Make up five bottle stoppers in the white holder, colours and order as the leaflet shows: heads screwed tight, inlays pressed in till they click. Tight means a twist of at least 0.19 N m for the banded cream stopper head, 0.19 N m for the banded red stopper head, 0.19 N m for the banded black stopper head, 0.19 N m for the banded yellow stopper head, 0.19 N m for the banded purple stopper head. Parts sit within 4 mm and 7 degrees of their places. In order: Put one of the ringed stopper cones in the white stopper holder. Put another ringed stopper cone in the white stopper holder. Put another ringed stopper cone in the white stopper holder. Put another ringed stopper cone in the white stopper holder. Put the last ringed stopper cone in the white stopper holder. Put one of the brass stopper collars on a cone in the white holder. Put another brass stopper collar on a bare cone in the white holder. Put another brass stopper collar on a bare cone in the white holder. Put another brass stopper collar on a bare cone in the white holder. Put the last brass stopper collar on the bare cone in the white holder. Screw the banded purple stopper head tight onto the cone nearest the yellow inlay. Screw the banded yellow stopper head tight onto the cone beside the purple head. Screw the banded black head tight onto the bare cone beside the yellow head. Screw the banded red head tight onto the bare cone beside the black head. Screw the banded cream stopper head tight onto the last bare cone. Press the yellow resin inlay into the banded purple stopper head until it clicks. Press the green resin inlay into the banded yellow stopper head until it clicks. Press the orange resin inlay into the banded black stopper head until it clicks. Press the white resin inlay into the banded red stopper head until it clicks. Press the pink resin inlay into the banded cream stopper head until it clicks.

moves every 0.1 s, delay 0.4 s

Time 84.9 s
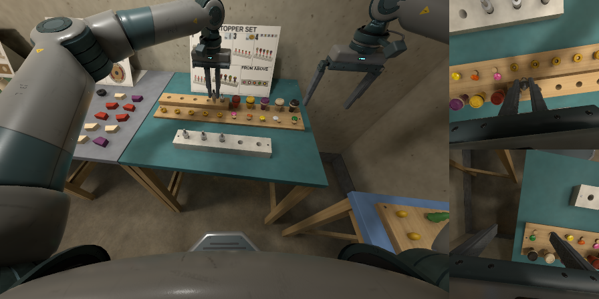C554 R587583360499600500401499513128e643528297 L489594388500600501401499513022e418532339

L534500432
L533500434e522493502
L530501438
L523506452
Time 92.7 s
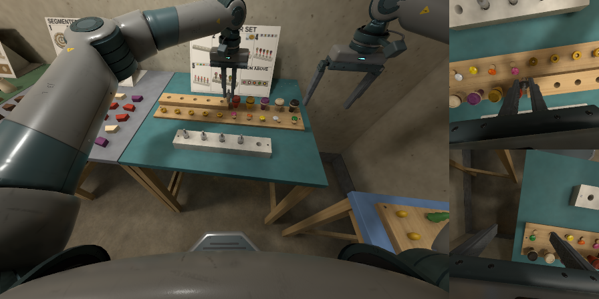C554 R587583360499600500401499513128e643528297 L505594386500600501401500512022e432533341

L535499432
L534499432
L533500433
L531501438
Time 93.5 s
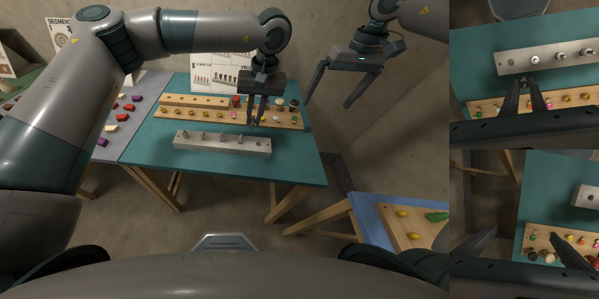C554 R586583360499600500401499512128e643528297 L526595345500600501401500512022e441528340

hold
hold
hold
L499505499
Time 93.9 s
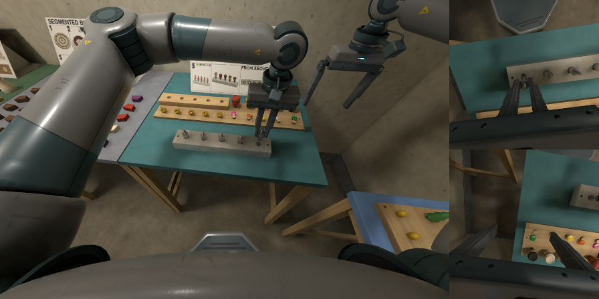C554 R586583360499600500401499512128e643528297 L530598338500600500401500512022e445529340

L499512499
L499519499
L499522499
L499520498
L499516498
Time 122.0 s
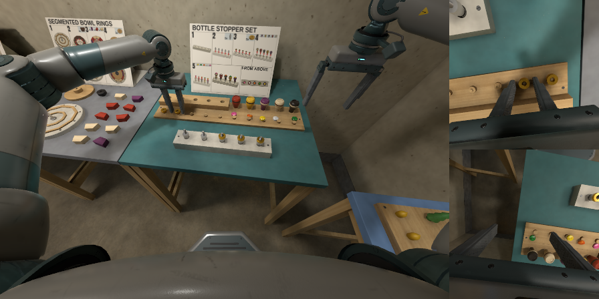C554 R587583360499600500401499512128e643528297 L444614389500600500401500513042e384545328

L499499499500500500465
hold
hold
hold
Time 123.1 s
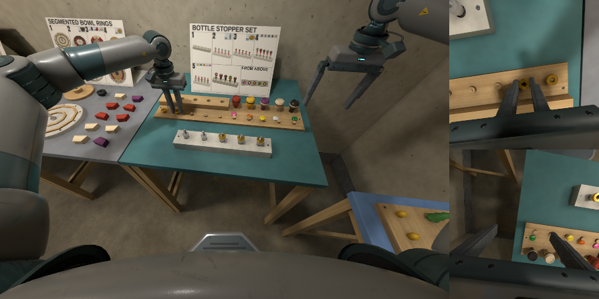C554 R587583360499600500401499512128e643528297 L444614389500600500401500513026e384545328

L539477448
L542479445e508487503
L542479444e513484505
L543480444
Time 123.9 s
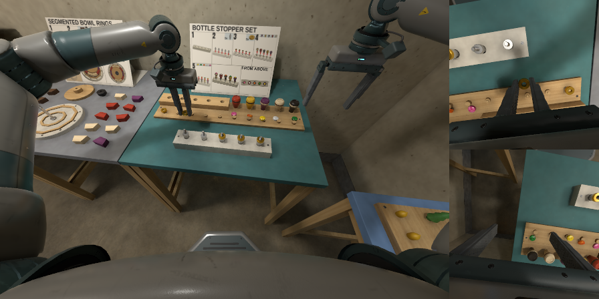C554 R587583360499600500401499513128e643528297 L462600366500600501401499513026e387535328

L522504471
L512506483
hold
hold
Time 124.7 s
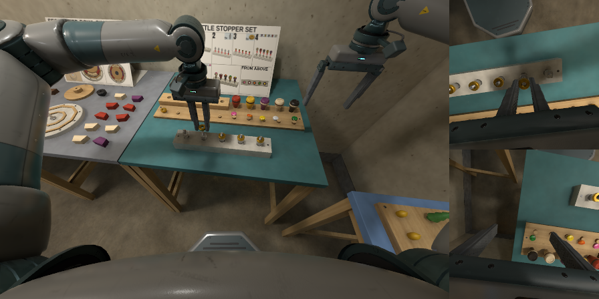C554 R587583360499600500401499513128e643528297 L479597345500600500401500513026e395532332

hold
L498499499
hold
L498499499
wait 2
L499503500
L499507500
L499511500
L499512499e500506501
L499514499e499508501
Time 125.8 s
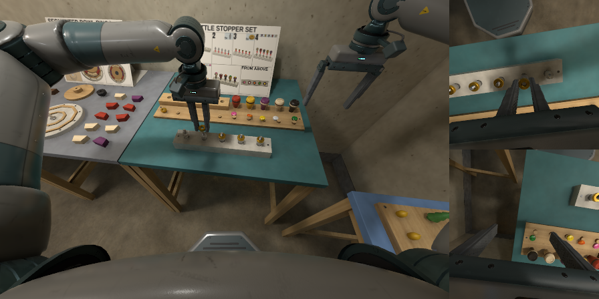C554 R587583360499600500401499512128e643528297 L479597345500600500401500513026e395532332

L499514498e499508501
L499513499e499508501
L499510499
L499506499
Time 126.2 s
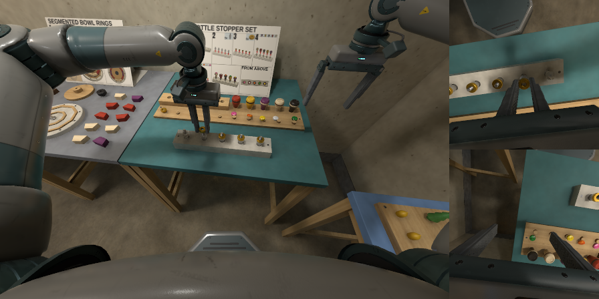C554 R587583360499600500401499513128e643528297 L479600345500600500401500513026e395534332

L499503499500500500516
hold
hold
hold
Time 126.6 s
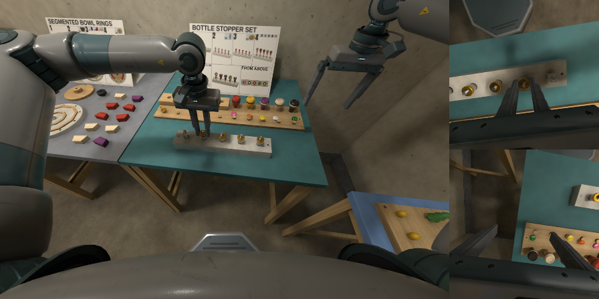C554 R587583360499600500401499512128e643528297 L479604345500600500401500513026e395536333

hold
hold
L500492499
L499483499
L497472501
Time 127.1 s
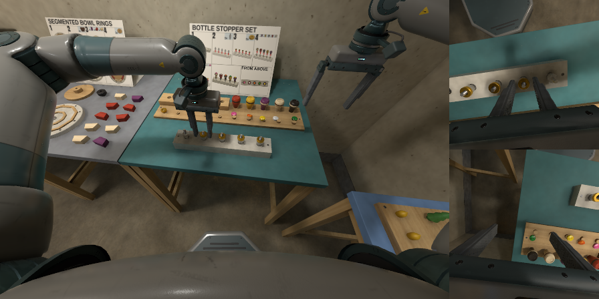C554 R587583360499600500401499512128e643528297 L479605345500600500401500513042e395537333

L492467505
L479470516
L466479529
L454491540
L448502545
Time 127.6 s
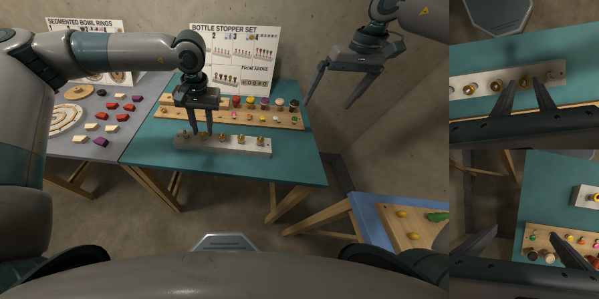C554 R587583360499600500401499513128e643528297 L478600345500600500401500513042e394533332

L445509547e472512486
L444513548e475513487
L444515548e478512488
L444516548
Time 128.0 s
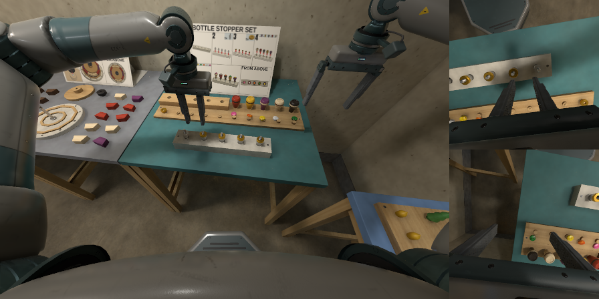C554 R587583360499600501401499512128e643528297 L469594354500600500401500513042e386533328

L444516548
L444516548
L445516547
L449516544
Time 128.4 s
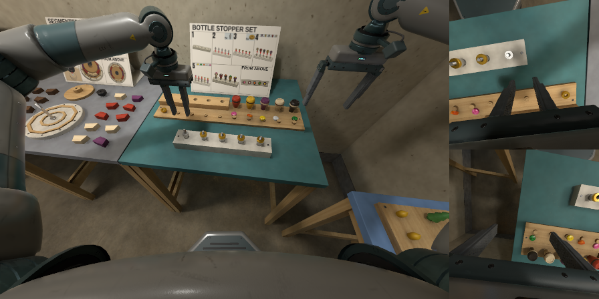C554 R587583360499600500401499513128e643528297 L452598369500600499401500513042e379537324

L460517533
L474518521
L487514511
L495508504501500500500
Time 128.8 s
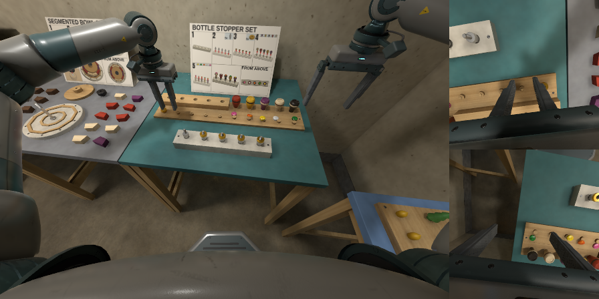C554 R587583360499600501401499512128e643528297 L436603384500600499401500513042e376540323

hold
hold
hold
hold
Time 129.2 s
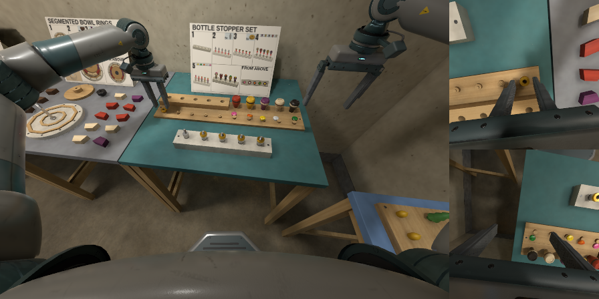C554 R587583360499600500401499512128e643528297 L428608391500600499401500513042e376543323

hold
hold
L501499499
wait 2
L501504499
L501509499
L501512499
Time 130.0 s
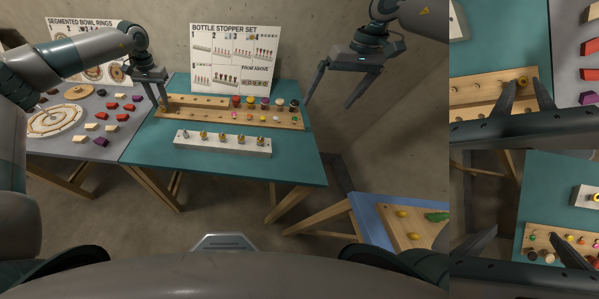C554 R587583360499600500401499513128e643528297 L427609391500600500401500513042e376543323

L501513499
L500511499
L500508499
hold
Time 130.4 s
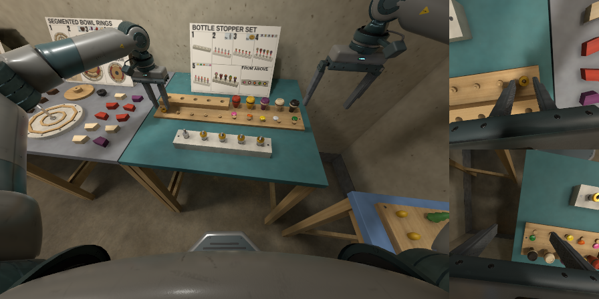C554 R587583360499600500401499512128e643528297 L428610391500600500401500513042e376544323

L500502499
hold
L500500499500500500460
L500500499500500500460
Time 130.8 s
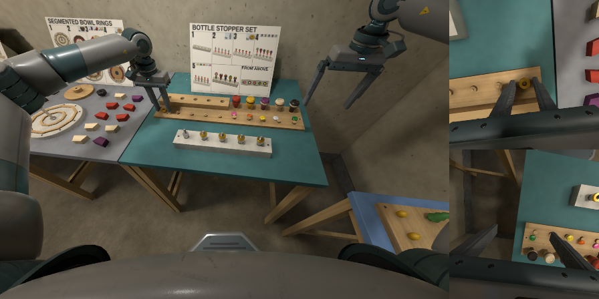C554 R587583360499600500401499512128e643528297 L428614391500600500401500513042e376546323

L500499499500500500465
hold
hold
hold
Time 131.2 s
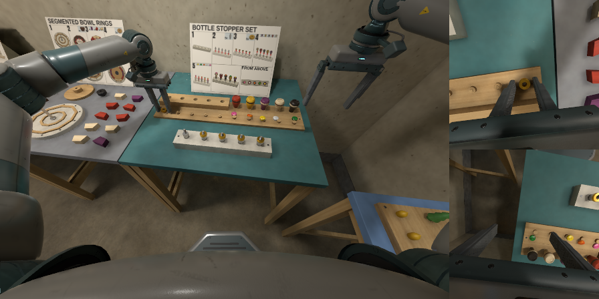C554 R587583360499600500401499512128e643528297 L428614391500600500401500513026e376546323

L499495498
L500491498
L502484495
L506479490
L516475478e498485497
L525474466
L533475455
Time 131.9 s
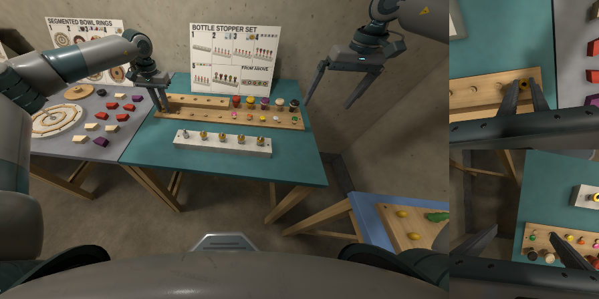C554 R587583360499600500401499512128e643528297 L428613391500600500401500513026e376545323

L538477448
L540479445
L541480444
L542480444
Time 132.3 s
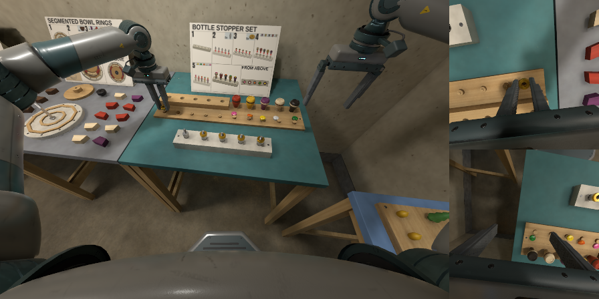C554 R587582360499600500401499513128e643527297 L432607386500600500401500513026e375541322

L542480444
L541484444
L538489447e515489509
L530497458e513492508
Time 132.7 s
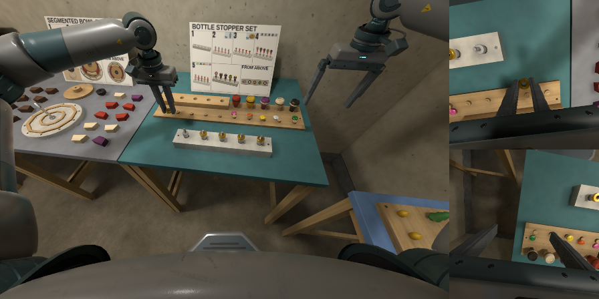C554 R587582360499600500401499512128e643527297 L444600371500600501401500513026e374537321

L521503471
L512506483
hold
hold
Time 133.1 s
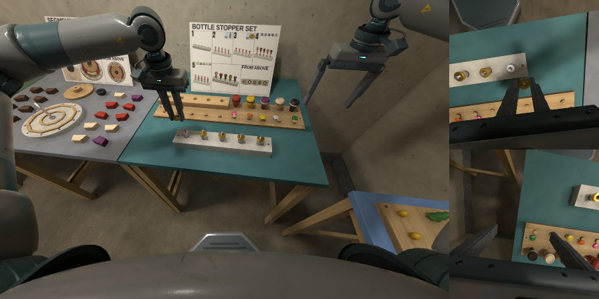C554 R587582360499600500401499512128e643527297 L456595354500600501401500513026e377534322

hold
hold
hold
L499503499
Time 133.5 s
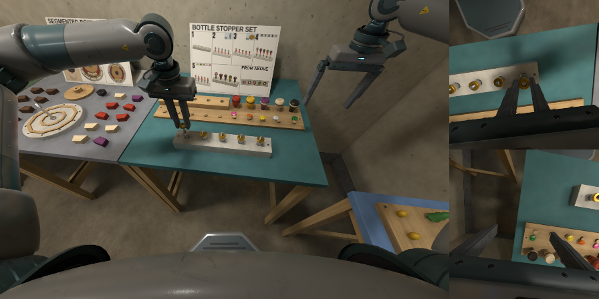C554 R587583360499600500401499512128e643528297 L462597347500600500401500513026e380533324

L499506499
L499510499
L499511499
L499514499
L499515499
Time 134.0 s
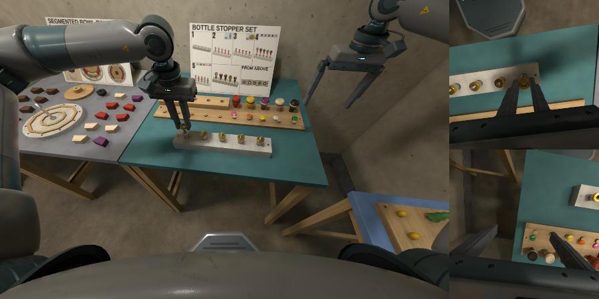C554 R587583360499600500401499512128e643528297 L462597347500600500401500513026e380533324

L499514499
L500510499
L500506499
L500503499501500500516
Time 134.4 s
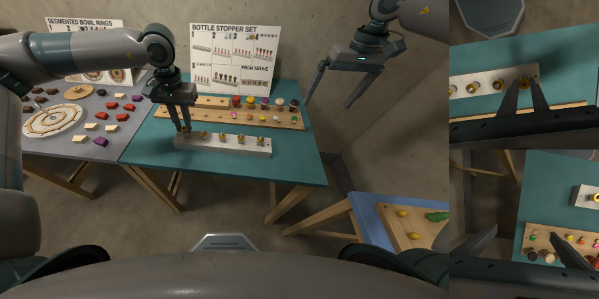C554 R587583360499600500401499513128e643528297 L462602347500600500401500513026e380536324

hold
hold
hold
L499499499
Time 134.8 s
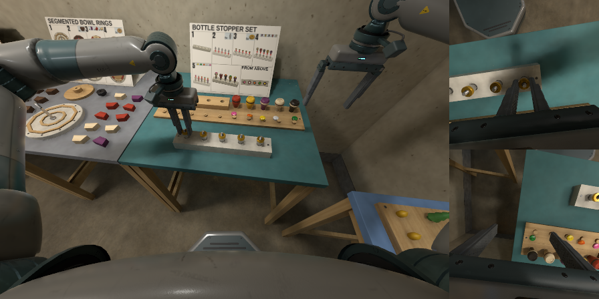C554 R587583360499600500401499512128e643528297 L462604347500600500401500513026e380538324

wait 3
R494501503 L499491499
R488503509 L500485499499499500500
R477508519 L500482498497495498500
R468511527 L500484497494490495500
R459515535500500499500 L499484497490483492500
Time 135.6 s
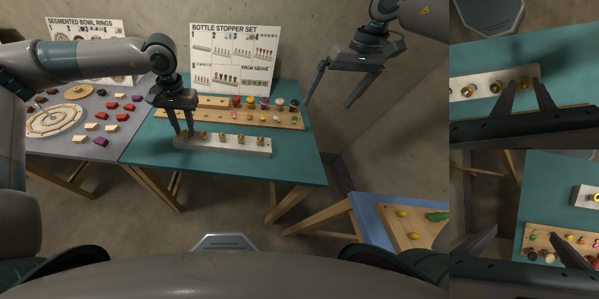C554 R587583360499600500401499512128e643528297 L462604347500600500401500513042e380538324

R453517540500500499460 L497482496486478489500
R450518542500500499460 L491479497483473487500
R450518543500500500460e450503544 L484479498482471486500e470507479
R450518543501500500460 L476481499482470485500e464510472
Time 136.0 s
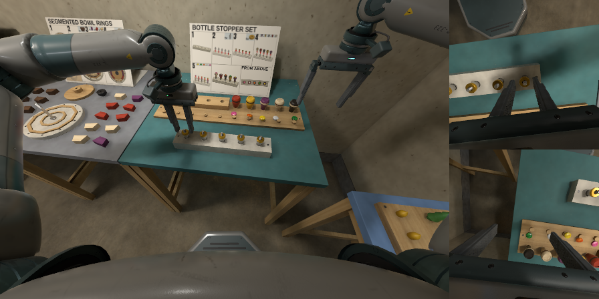C554 R580585366499600500401499513128e636528305 L462600347502600497400503507042e378536324

R450518543501500500466 L471485500482470485500e463512469
R452518541 L467489501482471485500
R455517539 L466491502481471486500
R463513532 L465492503481471486500
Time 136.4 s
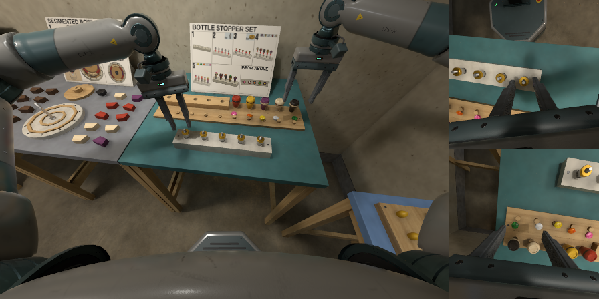C554 R568590377500600499401500513087e626528316 L460595346516598485402513483042e373538320

R473510523 L466493503481470486500
R484506513 L466493503482470486500
L467494504482470486500
L475500504482470486500
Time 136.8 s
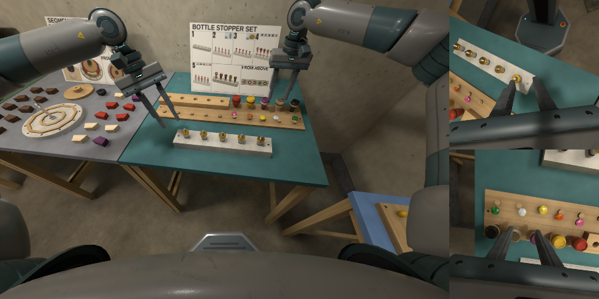C554 R552596392500600499401501513053e606531329 L450590346539588474418521447042e359543307

L486506503482470486500e479515468
L500510502482470486500
L511510502482471486500
R501499499 L515508501484475488500
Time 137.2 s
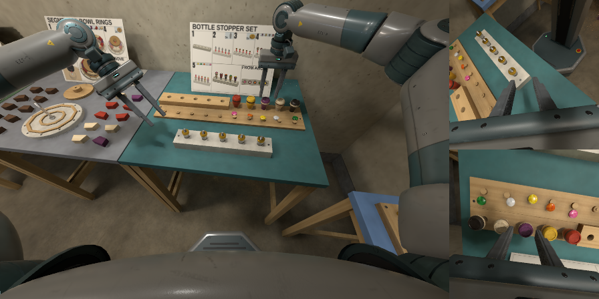C554 R546598396500600500401500513053e602532332 L439588348560575474442518420042e349548295

L513504501487480490500
L509501500492487493500
hold
hold
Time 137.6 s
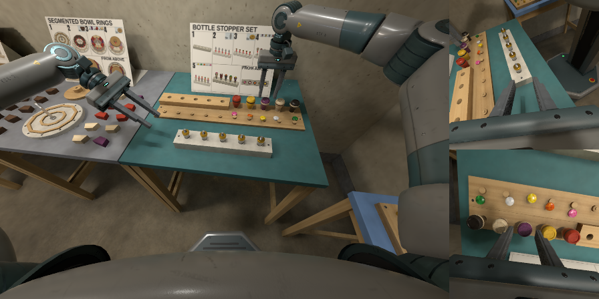C554 R546599397500600500401500513053e602532332 L439592349578561482472507404042e344553286

hold
hold
hold
hold
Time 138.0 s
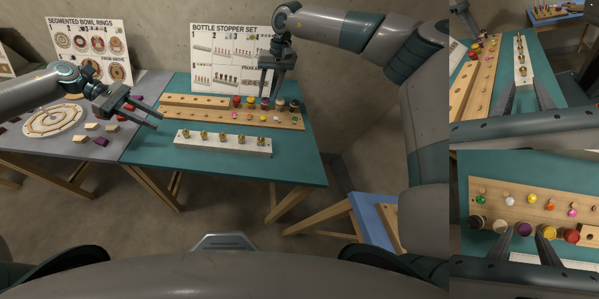C554 R546599397500600500401500513053e602532332 L441593349584553488486500401042e343555283

R502499499
R503500499 L502499499
hold
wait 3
R499507499
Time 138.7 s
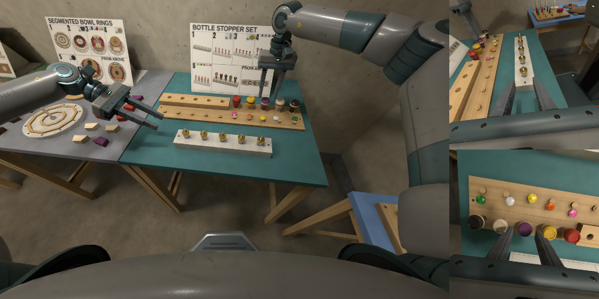C554 R546599397500600500401500513053e602532332 L441593349584553489487500401042e342555283

R498514499
R498521499
R499522499
R500518499
R501514499
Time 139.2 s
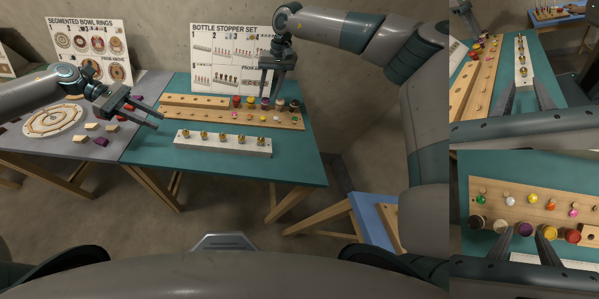C554 R546601397500600500401500513053e602533332 L442593349584553489487500401042e343555283

hold
hold
hold
R500499499500501500460
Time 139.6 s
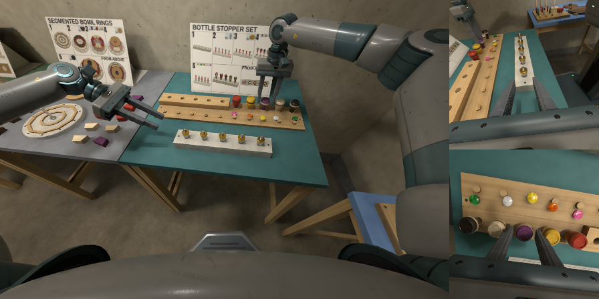C554 R546607397500600500401500513053e602536333 L442593349584553489487500401042e342555283

R500499499500501500460
R500499499500500500460
R501499499500500501490
R501499499500500501490
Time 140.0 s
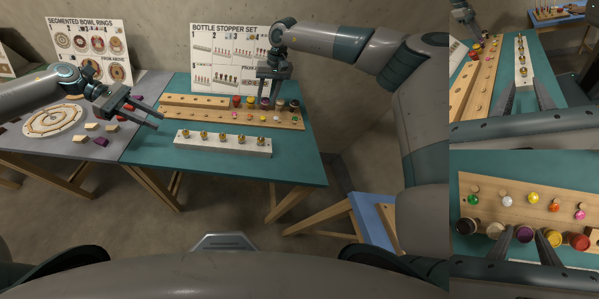C554 R546608397500600500401500513043e602537333 L442593349584553489487500401042e342555283

R501499499500500501490
hold
hold
hold
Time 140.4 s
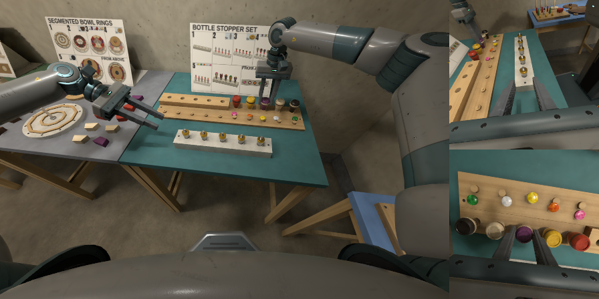C554 R546608397500600500401500513040e602537333 L442593349584553489487500401042e343555283

hold
R501492499 L509499498
R501485497501499500500 L519499496
R499478491501494500500 L536500494
R497476481500487500500 L551501492
R493476465500476500500 L563501491e516500529
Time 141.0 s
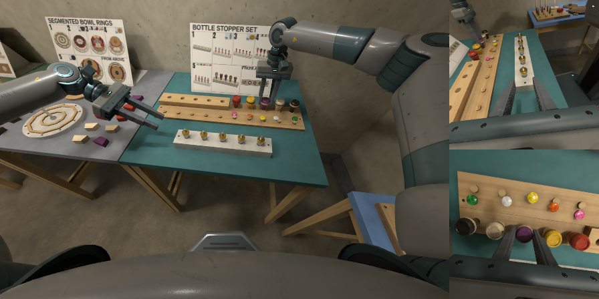C554 R546608397500600500401500513040e602537333 L442593349584553489487500401042e342555283

R490477450500468500500 L570501490e521500535
R488478439500462500500 L573501490e524498538
R486480433499459500500 L574501489e529498542
R485481430499457500500 L574501489
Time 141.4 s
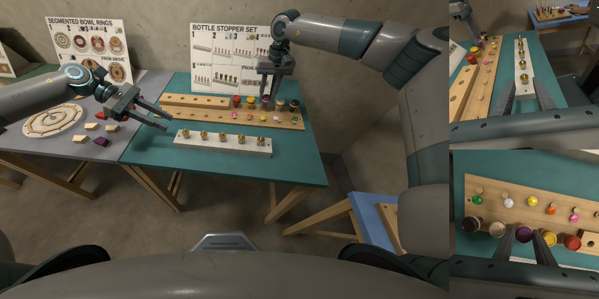C554 R545602394500600500400500506040e604534332 L452593348584553489487500401042e344555286

R485482429498457500500 L574501489
R485481429499457500500e511490490 L574501489
R485482429499457500500e508489492 L573501489e542491547
R485484430499457500500e505491494 L572501489
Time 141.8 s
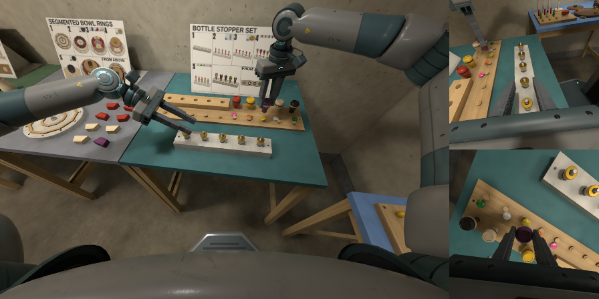C554 R540596374500600501408500462040e612530327 L477595345584553488487500401042e353555300

R486487433499458500500e501494497 L568501489
R488493444499464500500e499496499 L556501491
R491497458499471500500 L542501494
R494499474499481500500 L525500496
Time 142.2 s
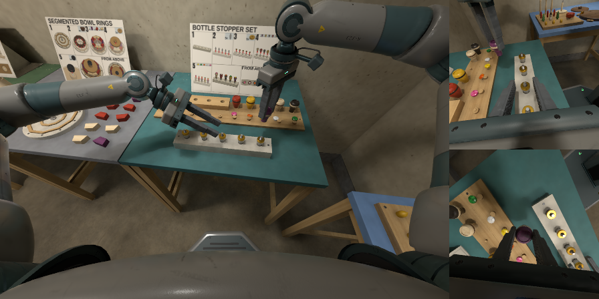C554 R535590353500600501434501425040e615526323 L499595342584553488486499401042e365552314

hold
L505499498
hold
R500499498
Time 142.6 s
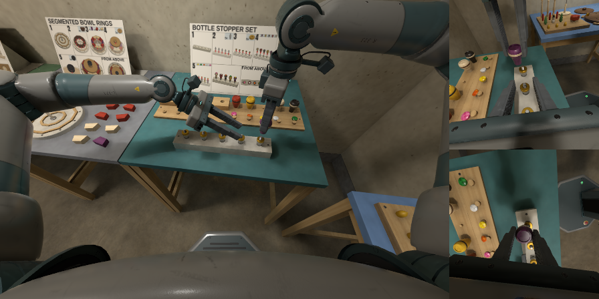C554 R532588339500600501461501408040e615525323 L513596340584553488487499401042e375549322

hold
hold
hold
hold
R499499499 L499499499
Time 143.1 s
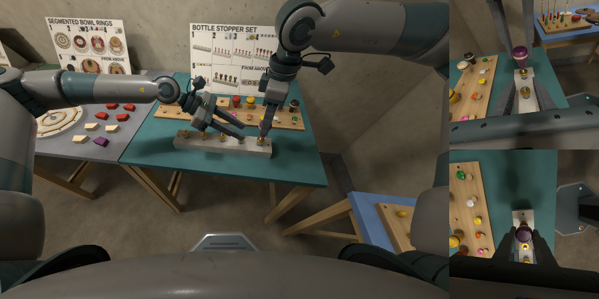C554 R532588337500600500466500406040e615525323 L515596340584553489487500401042e378548324

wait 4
R500503500
R500507500
R500509500
R500509500
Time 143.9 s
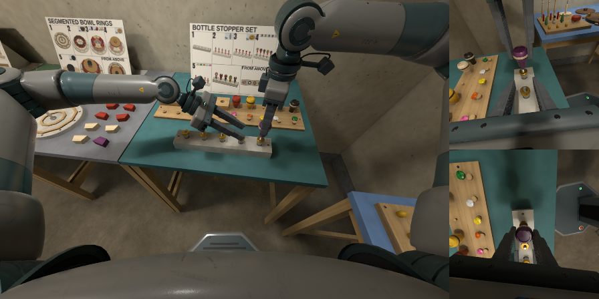C554 R531588337500600500466500406040e615525323 L515596340584553489487500401042e377548324

R500508499
R500508499
R500507499
R500505499
